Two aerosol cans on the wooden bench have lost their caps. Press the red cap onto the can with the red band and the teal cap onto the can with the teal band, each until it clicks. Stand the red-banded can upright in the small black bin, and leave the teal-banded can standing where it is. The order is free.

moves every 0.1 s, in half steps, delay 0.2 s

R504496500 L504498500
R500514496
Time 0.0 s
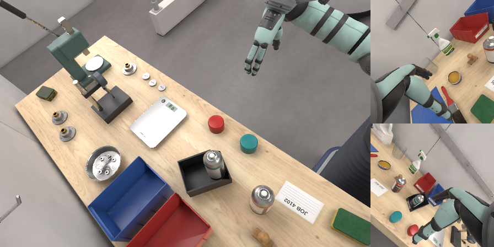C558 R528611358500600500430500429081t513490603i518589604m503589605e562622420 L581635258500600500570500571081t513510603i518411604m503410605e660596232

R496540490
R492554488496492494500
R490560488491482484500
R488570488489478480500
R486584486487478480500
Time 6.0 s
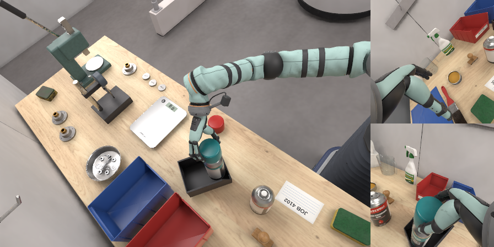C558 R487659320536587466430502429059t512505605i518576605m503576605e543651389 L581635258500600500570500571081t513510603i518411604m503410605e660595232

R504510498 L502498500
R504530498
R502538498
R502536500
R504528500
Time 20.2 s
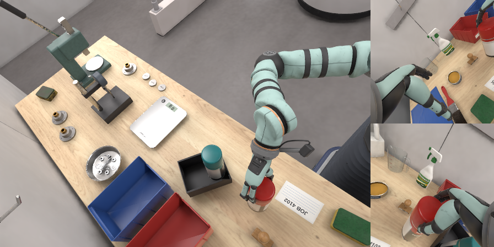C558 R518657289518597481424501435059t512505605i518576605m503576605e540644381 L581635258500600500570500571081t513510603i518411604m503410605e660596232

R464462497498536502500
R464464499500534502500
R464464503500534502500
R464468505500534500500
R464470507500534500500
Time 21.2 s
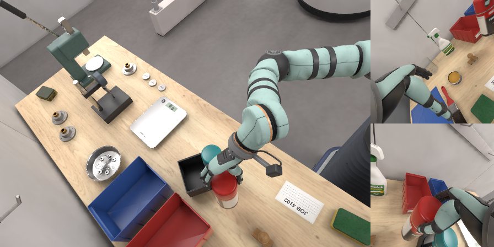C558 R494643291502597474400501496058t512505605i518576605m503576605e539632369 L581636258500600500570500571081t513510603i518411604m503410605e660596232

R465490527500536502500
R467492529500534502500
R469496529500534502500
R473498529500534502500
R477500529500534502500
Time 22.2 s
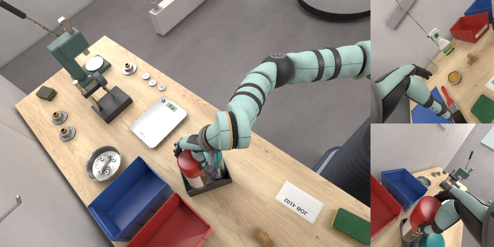C558 R474644308485596478420500559058t512505605i518576605m503576605e539628362 L581636258500600500570500571081t513510603i518411604m503410605e660596232

R495508524500520502500
R500502514500512500500
hold
hold
hold
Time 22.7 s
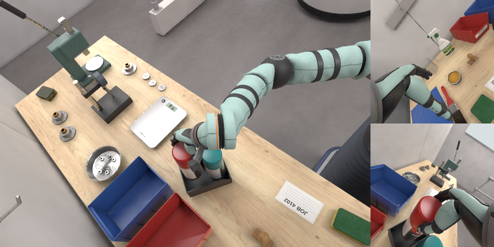C558 R470648315481596482431500573058t512505605i518576605m503576605e539629362 L581636258500600500570500571081t513510603i518411604m503410605e660596232

R506518500
R508544502
R506560502
R504562502
R504552502
R506536502500500502500
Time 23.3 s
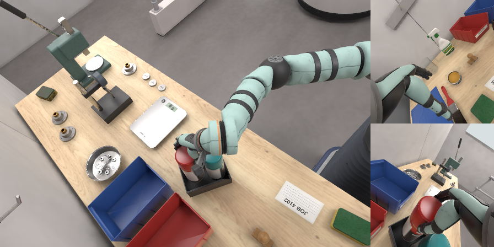C558 R470657315481596482431500573058t512505605i518576605m503576605e539633365 L581636258500600500570500571081t513510603i518411604m503410605e660596232

R506524500
R504518500t502526497i499483500m501491499
R504510500t501509500i500494500m500497500
Rt500499500i500501500m500501500
R504502502t500499500i500501500m500501500
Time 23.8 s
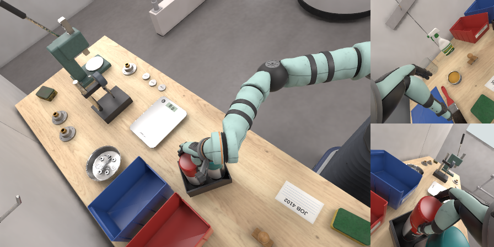C558 R470669315480596482431499573059t512505605i518577605m503576605e538639367 L581635258500600500570500571081t513510603i518411604m503410605e660596232

Rt499498500i500502500m500502500
Rt499498500i500502500m500502500
Rt500494500i499505500m500505500
Rt500490499i499507500m500510500
Ri499504500m501508500
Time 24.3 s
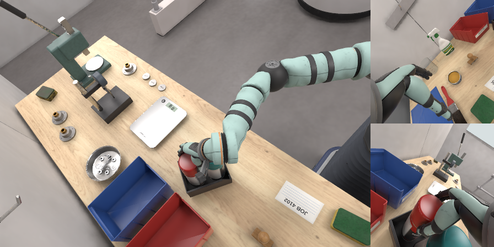C558 R470670315480596482431499573065t512501604i518580605m503578605e538639367 L581636258500600500570500571081t513510603i518411604m503410605e660596232

Rt500495500i500502500m501504500
R504496500
R504494500i500501500
R504478500
R506456500
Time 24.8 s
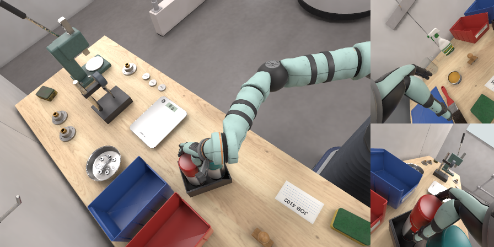C558 R470669315480596482431499573081t512492604i518587605m503587605e538639367 L581635258500600500570500571081t513510603i518411604m503410605e660596232

R510436504i500499500
R516422509
R541426523
R565440538
R582452545e510458570
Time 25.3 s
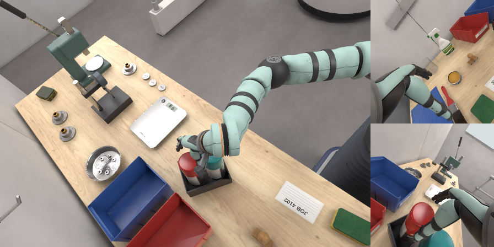C558 R472657316480596482431499573081t512492604i518586605m504587605e538634367 L581636258500600500570500571081t513510603i518411604m503410605e660596232

R586462547e521442573 Le498504498
R576472543e524442563
R559482532e522454543
R535490517502500496500
hold
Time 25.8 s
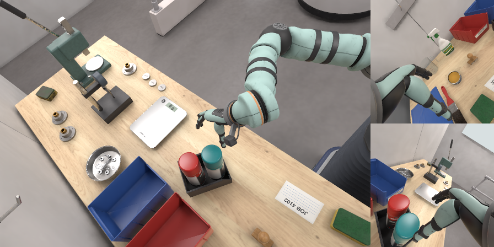C558 R492645328479596482431498573081t512492604i518586605m504587605e544619389 L582635258500600500570500571081t513510603i518411604m503410605e660596232

hold
hold
hold
hold
hold
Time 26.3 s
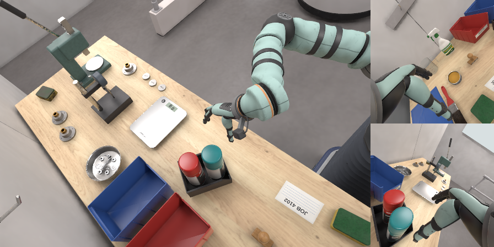C558 R495645330480596483431499573081t512492604i518586605m504587605e545618389 L581636258500600500570500571081t513510603i518411604m503410605e660596232

R504496500
R504496500
hold
hold
hold
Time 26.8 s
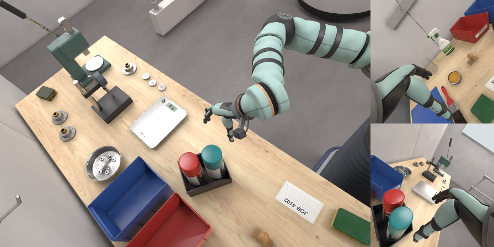C558 R495645330480596483431499573081t512492604i518586605m504587605e545617389 L581636258500600500570500571081t513510603i518411604m503410605e660596232

hold
hold
hold
hold
hold
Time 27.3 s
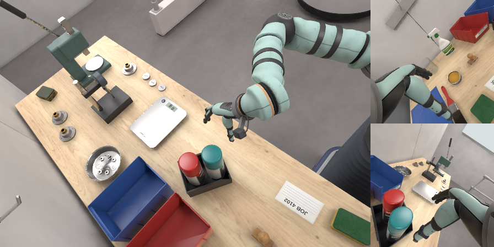C558 R495645330480596482431499573081t512492604i518586605m504587605e545617389 L581635258500600500570500571081t513510603i518411604m503410605e660596232

done
